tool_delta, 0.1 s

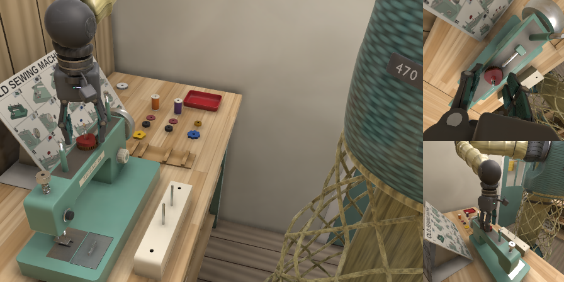R -232 464 659, 0 100 0, 97 0 23, 54. Base. Camera 694, 5 58 81, 100 -9 0

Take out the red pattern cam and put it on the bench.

R500499503500500489500
